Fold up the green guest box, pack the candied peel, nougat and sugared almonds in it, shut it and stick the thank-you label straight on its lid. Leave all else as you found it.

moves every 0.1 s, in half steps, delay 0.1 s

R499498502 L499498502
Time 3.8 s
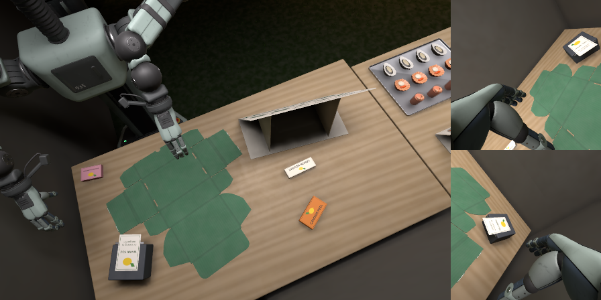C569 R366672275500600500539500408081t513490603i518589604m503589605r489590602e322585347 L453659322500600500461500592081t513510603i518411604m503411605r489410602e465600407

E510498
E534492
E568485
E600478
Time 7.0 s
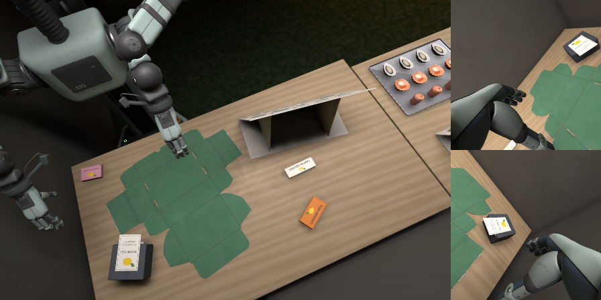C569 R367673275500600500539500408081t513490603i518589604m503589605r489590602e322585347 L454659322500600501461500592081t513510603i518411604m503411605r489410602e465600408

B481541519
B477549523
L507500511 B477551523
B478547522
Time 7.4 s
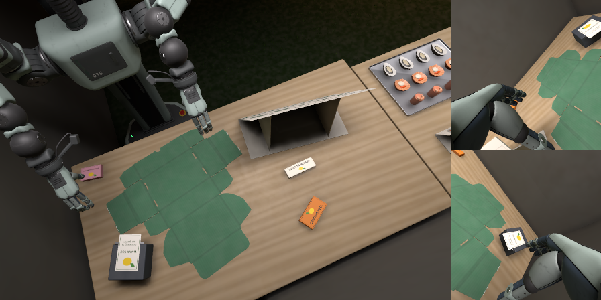C569 R385672288500600500543500410081t513490603i518589604m503589605r489590602e337584359 L469659340500600500456500590081t513510603i518411604m503411605r489410602e477600427

B482538518
B488525512
B495511505
hold
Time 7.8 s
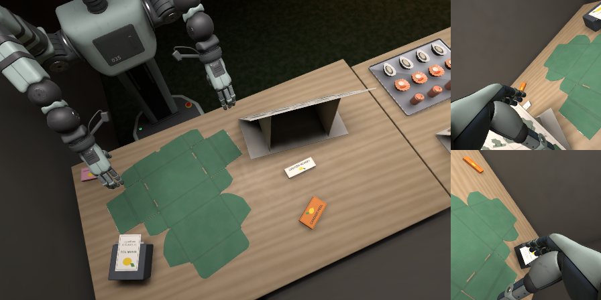C569 R405672305499600500548500413081t513490603i518589604m503589605r489590602e352585370 L487659361500600500451500587081t513510603i518411604m503411605r489410602e488600446

hold
hold
hold
hold
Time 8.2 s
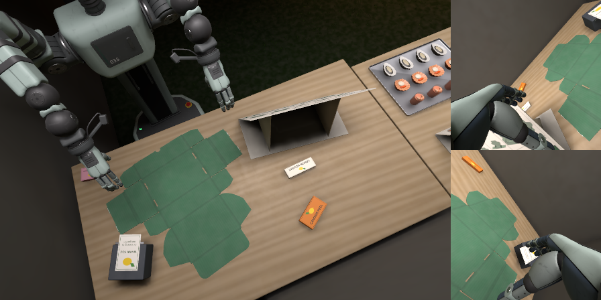C569 R404673303500600500548500412081t513490603i518589604m503589605r489590602e352585371 L485659360500600501452500587081t513510603i518411604m503411605r489410602e489600446

hold
hold
hold
hold
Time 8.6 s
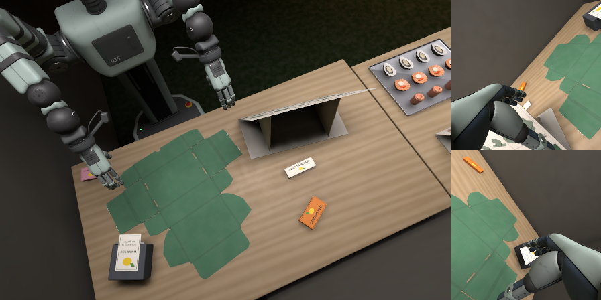C569 R404672304500600500548500412081t513490603i518589604m503589605r489590602e353585371 L486659360500600500451500587081t513510603i518411604m503411605r489410602e489600447

hold
Rm500499500
Ri498500500m500487500r500493501
Ri497500500m500460488r500468497
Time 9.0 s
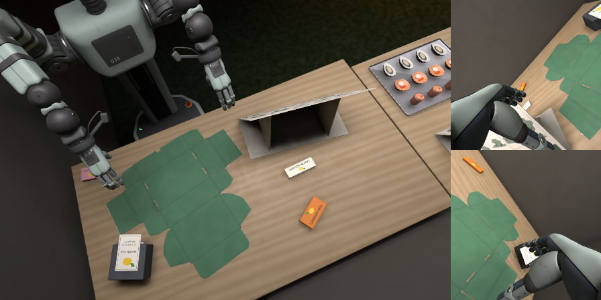C569 R404672304500600500548500412081t513490603i518589604m503589605r489590602e352585371 L486659360500600500451500587081t513510603i518411604m503411605r489410602e489600447

Ri496500500m501453471r501447476
Ri497500500m502463460r502453458
Ri498500500m502483468r502475460
Rr501494477
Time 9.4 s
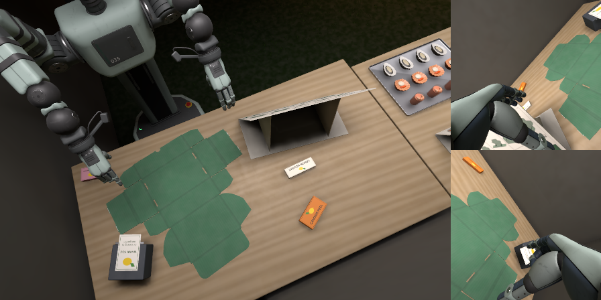C569 R404672304500600500548500412062t513490603i514589604m505539573r491535573e352585371 L486659360500600500451500587081t513510603i518411604m503411605r489410602e489600447

hold
Rm500500498r500500495
R497504506t500503501i500497501m500500499 L493504496500502500500t500497501i500503501m500503500r500504500
R498514514499498499500t500506501i500493501 L484514485500508500500t500494501i500507501m500507500r500507500
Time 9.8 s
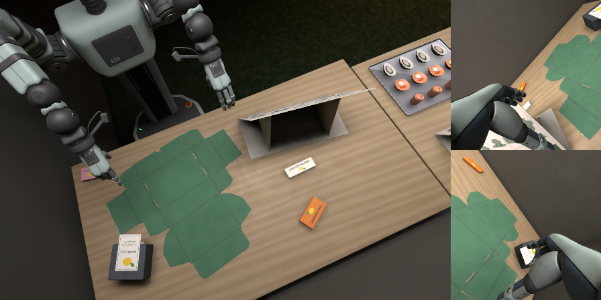C569 R404672304500600500548500412061t513489603i513589604m505537563r492533559e352585371 L486659360500600500451500587081t513510603i518411604m503411605r489410602e489600447

R495526523499494499500t500509499i500490498 L475528471500514500500t500490501i500510501m500510500r500510500
R495536531497492497500t500510494i500490493 L465540459500518500500t500489500i500510500m500511500r500510500
R494544536497492497500t500511489i500490489 L459546453500522500500t500489500i500510500m500511500r500511500
R494544536497492497500t500511488i500491489 L457548452499524499500t500497500i500500499m500501500r500506500
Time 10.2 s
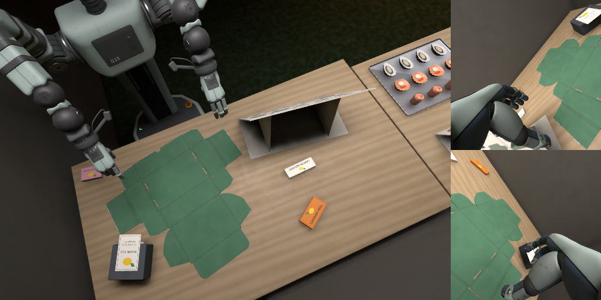C569 R404679310501600498552498415043t513501601i513576601m505537562r492534556e352585371 L480666353500600501461499592064t513499605i518423605m503422605r490421602e489601441

R494544536497492497500t500511491i500491493 L459548450499522499500t500487500i500508500m500505500r500506500
R496544537497492497500t500503499i500498500 L459548450499522501500t500498500i500501500m500501500r500501500
R496546540497492497500t500511498i501490498m500500498r500500498 L459546450499524501500t500496500i500505500m500505500r500503500
R496546540497492497500t500499499i500500499m499500500r500500499 L459546450500524500500t500495500i500504500r500502500
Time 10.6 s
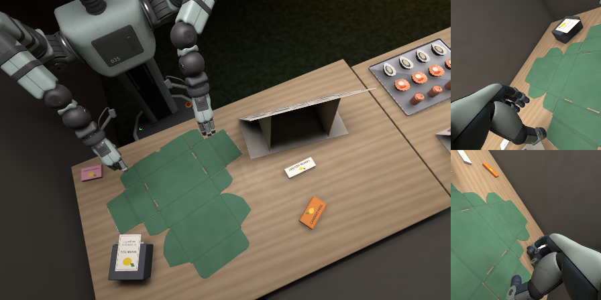C569 R403688317503600497557495418029t513511592i513568593m505537562r492534556e353586368 L471677342500600500478500597051t513491605i518428605m503426605r490428602e488604429

R496544537497492497500t500501498i500500498m500500501 L460546449499522499500t501477496i500514499m500507499
R495544534497494497500t501500499i500500499m500500501r500500501 L462546450497522500500t500501500i500501500m500502500
R497546533496494499500i500499500 L463548455499522501500t500506500
R497546533496492499500t500501500 L465554459500524500500e494544448
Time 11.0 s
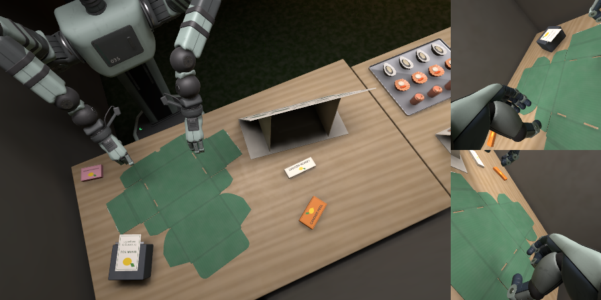C569 R402698324505600494561492421024t513514591i514565591m505537563r492534555e356589364 L463687331500600500494500600036t513481604i518435605m503431605r490429602e485610417

R500546530497492497500 L470560464500524500500
R502548527498494496500 L474566473499524501500
R502548527497494497500 L478570477497522500500
R501548525497494497500 L481572479499522499500
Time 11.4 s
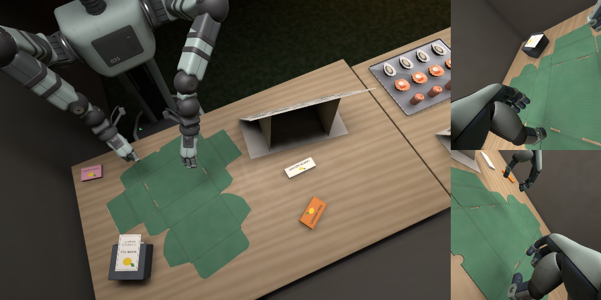C569 R403707329507600493564490424024t513514591i514564592m505537562r492534555e362595357 L458699324500600500510500600048t513491604i518431605m503430605r490429602e484619407

R502550524497494497500 L482572478500524500500
R501552523497494497500 L479574478500524500500
R502546521 L482566481500522500500
R502536518499496499500 L487552485500518500500
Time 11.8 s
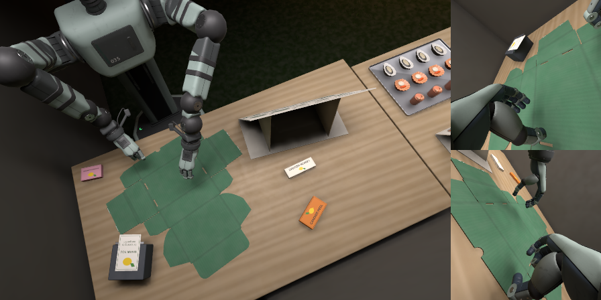C569 R403718334509599491568487427024t513514591i514564592m505537562r492534555e367605349 L454714319500600500527500596048t513491604i518431605m503430605r490429602e482629399

R500522514 L490532490497510500500
R497510509 L494514497497504500500
hold
hold
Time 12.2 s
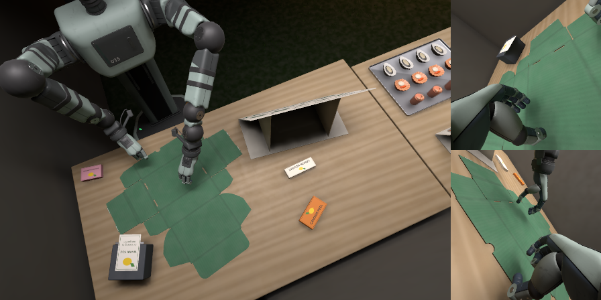C569 R403724337510599490569486429024t513514591i514564592m505537562r492534555e370611346 L452722316500600500536500593048t513491604i518431605m503430605r490429602e480635396

hold
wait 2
L499498504
R500496503
hold
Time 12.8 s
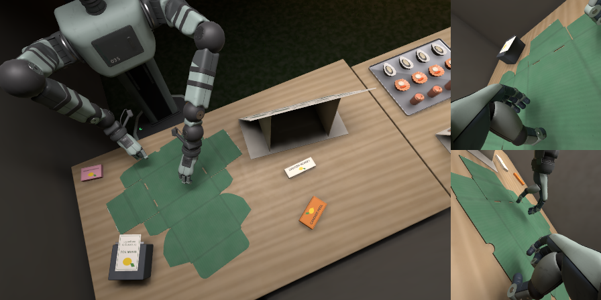C569 R403724337510599490569487429024t513514591i514564592m505537562r492534555e370611346 L452722317500600500535500594048t513491604i518431605m503430605r490429602e480635396

hold
hold
L499506501
L499516501
L500522503
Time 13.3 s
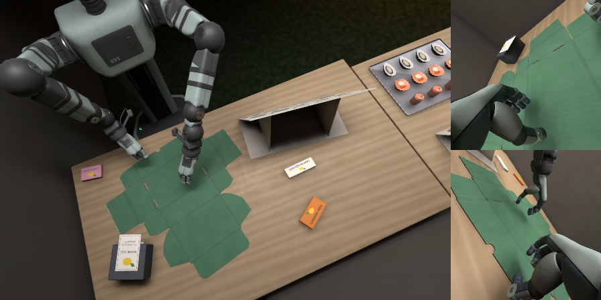C569 R404723337510599491569487429024t513514591i514564592m505537562r492534555e370611346 L452724317500600500535500594048t513491604i518431605m503430605r490429602e480636396

L500520503
L499520501
L500518500500500500500
L500510500
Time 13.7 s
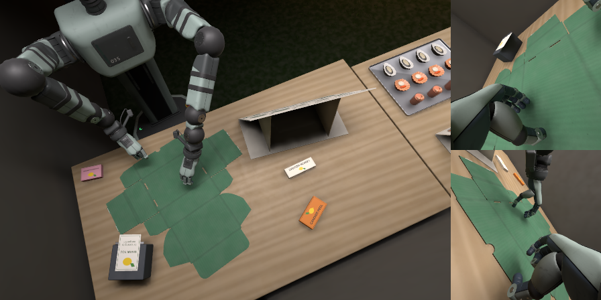C569 R404724337510599490569487429024t513514591i514564592m505537562r492534555e370611346 L452728317500600500535500594048t513491604i518431605m503430605r490429602e480639395

hold
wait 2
L500500503
L500504503
L500506503
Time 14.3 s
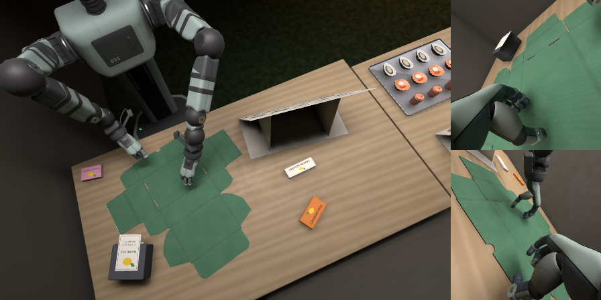C569 R404723337510599490569487429024t513514591i514564592m505537562r492534555e370611346 L452729316500600500535500594048t513491604i518431605m503430605r490429602e480640394

L499506501
L499504501
L499504501
L500506503
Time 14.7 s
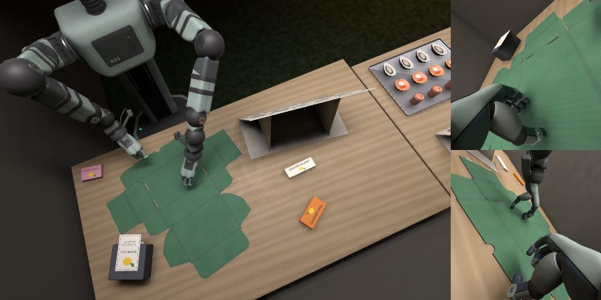C569 R404724337510599491569487429024t513514591i514564592m505537562r492534555e370611346 L452731316500600500535500594048t513491604i518431605m503430605r490429602e479641394

L500508503
R500500500
L500506503
hold
hold
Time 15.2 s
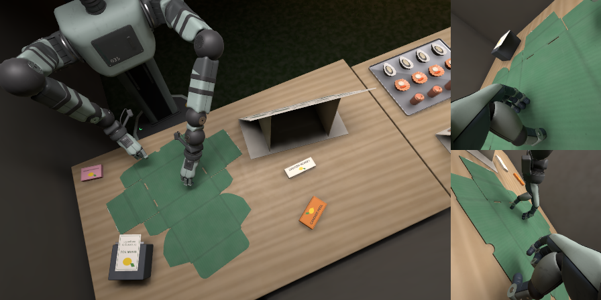C569 R404724337510599490569486429024t513514591i514564592m505537562r492534555e370611346 L452731316500600500535500594048t513492604i518431605m503431605r490429602e479641394

Li500499500m500498500
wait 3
R503508500500502500500 Lt499499500m500499501
R507518498500506500500
R510522495500508500500
R510522495500508500500
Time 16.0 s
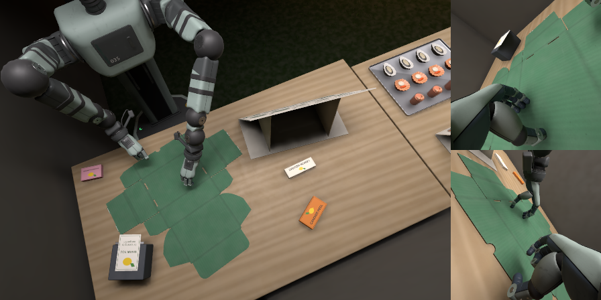C569 R404725336509599490567487427024t513514591i514564592m505537562r492534555e373612346 L452731316500600500535500594049t513492604i518430605m503430605r490429602e479641394

R510520495500508500500
R508518497499508499500
R504512498
hold
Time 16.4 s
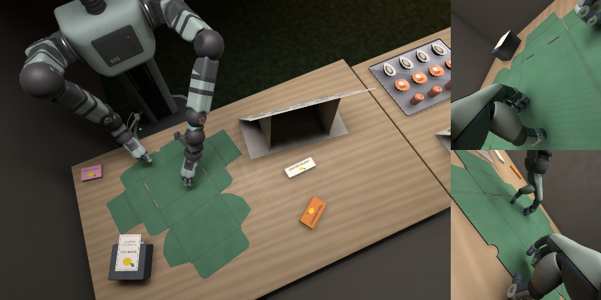C569 R406730335509599490563486424024t513514591i514564592m505537562r492534555e380617347 L452731316500600499535501594049t513492604i518430605m503430605r490429602e479641394

hold
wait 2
R501502501 Lt499498500
R501504501 Lm499499500
R499504501
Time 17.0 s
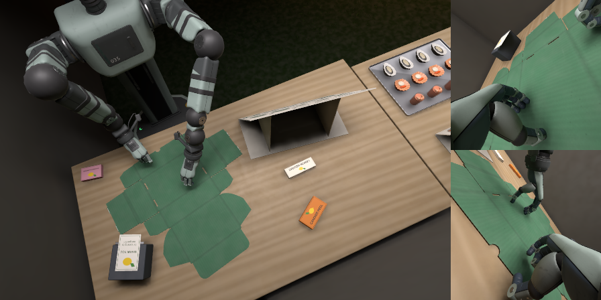C569 R407731335509599489563486423024t513514591i514564592m505537562r492534555e380618347 L452731316500600499535501594049t513492604i518430605m503430605r490429602e479641394

R499504501
R499504501 Lt500498501
R499504501 Lm500500501
hold
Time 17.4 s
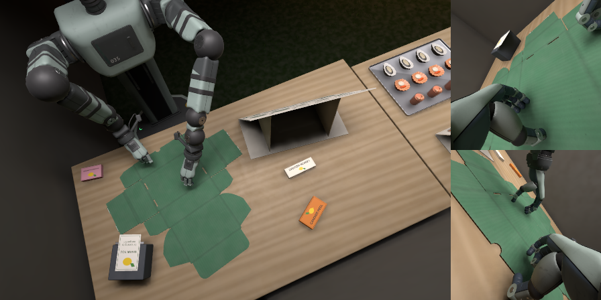C569 R406732335509599489563486423024t513514591i514564592m505537562r492534555e381619347 L452731316500600500535500593049t512491604i518430605m503430605r490429602e479641394

R499502501
R500504500 Li500502500m500501500
R500504500 Lt500489499i500507500m500504500
R500504503 Lt501479497i500513499m501507499
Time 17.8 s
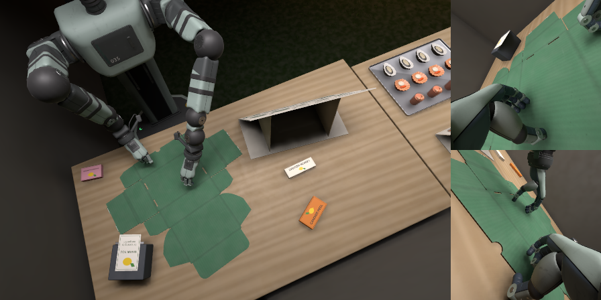C569 R406732335509599489563486423024t513514591i514564592m505537562r492534555e381620346 L452731316500600500535500594049t513491605i518430605m503430606r490429602e479641394

R500504503 Lt502473494i500514498m501508498
R500504500 Lt501481496i500506499m500504499
R500504500 Lt500508501i500494501m500500501r500505500
R499500501 Lt499520503i500486502m500494502r500502500
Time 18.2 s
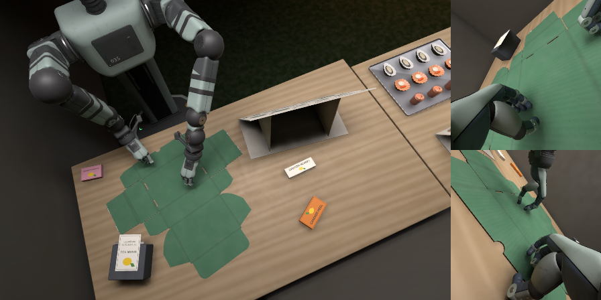C569 R406734335509599489563486423024t513514591i514564592m505537562r492534555e381621346 L452731316500600500535500594017t514470601i518444604m504437604r490429602e479641394

Lt499520503i500482502m500490502r500499500
Lt499515501i500484500m500490501
Lt499512500i500489499m499492500r500498500
Lt499511500i500499500
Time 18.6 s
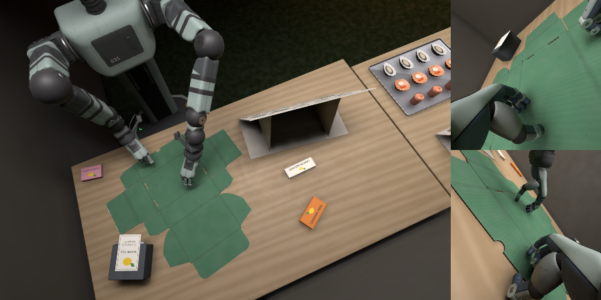C569 R406734335509599489563486423024t513514591i514564592m505537562r492534555e381621346 L452731316500600499535501594042t513485604i518430606m504432605r490431602e479641394

Li500505500
R500500503
R500502503 Li500504500m500499500
hold
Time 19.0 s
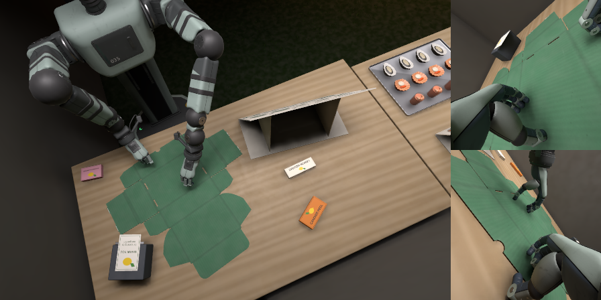C569 R406734335509599489562486423024t513514591i514564592m505537562r492534555e381621346 L452731316500600499535501594053t512493605i518428605m503427605r490430602e479641394

R500502500 Lm501500500
Lt500502499m501501500
Rt501501500 L500508506
Lt500501500m500502501
R500500500
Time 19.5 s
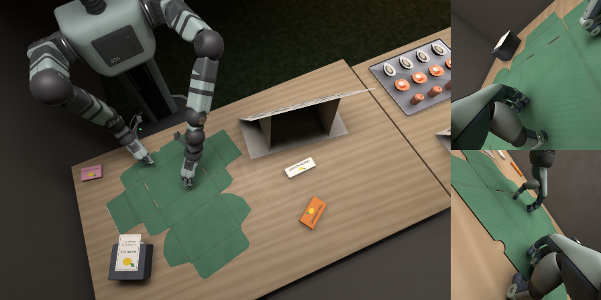C569 R406734335509599489563486423024t513514591i514564592m505537562r492534555e381621346 L452731316500600499535501594054t512495604i518430605m504427605r490430602e479641394

Lt500499501m500503501
Lt501498500m500503500
Lm500504500
Lt501497500
Rt499500500 Lt501496500
Lm500505500
Lt501495500
R501500499 Lt501495500
R503502497 Lt501494500m500505500
R503502497
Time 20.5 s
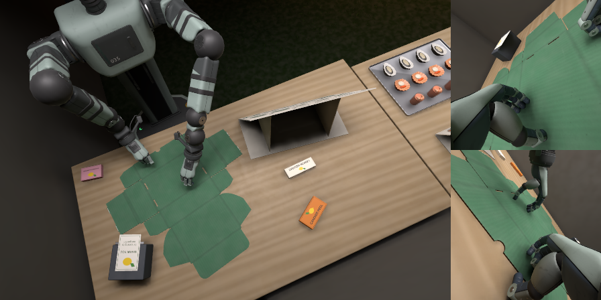C569 R407734335509599489563486423023t513515590i514564592m505537562r492534555e381621346 L452731316500600499536501593051t513493604i518430605m503430605r490430602e479641394

R503502497
R503500497 L500508503
R503500497 Lt500495501m500502500
R503500497
